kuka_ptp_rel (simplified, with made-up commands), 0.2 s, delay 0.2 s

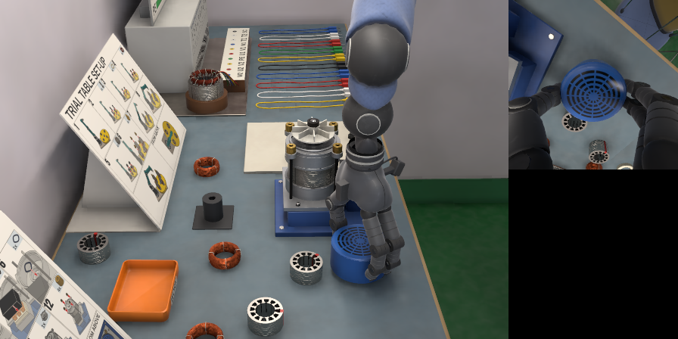R joints 116 20 -122 131 -58 5 55, 533 -36 50, -1 0 -100, -77 64 1, 92, tips 0 -59 177, 15 56 178, -15 56 178. Torso joints 663. Base. Camera 383 782 727, 33 -78 -53, -93 -37 -3

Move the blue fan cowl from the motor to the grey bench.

PTP_REL {A1 -0.17, A2 0.00, A3 -0.10, A4 -0.08, A5 0.03, A6 -0.17, A7 -0.11}
GRIP(77.3)
